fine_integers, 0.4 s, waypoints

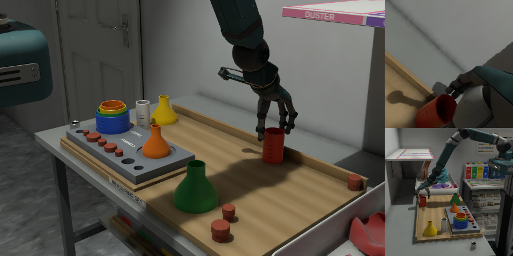R 702 4 97, -1 0 -100, 100 -2 -1, 69, tips 15 5 125, 21 88 126, 4 89 126. Base. Camera -62 -587 477, 61 71 -37, 76 -65 1
70192,350,9685,-22372,-21955,98,6882,1461,496,12454,2121,8843,12553,414,8913,12572,0,0,0

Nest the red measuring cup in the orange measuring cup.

70330,266,9767,-22378,-21960,97,5932,1461,896,12454,2121,8443,12553,415,8306,12574,20,1,1
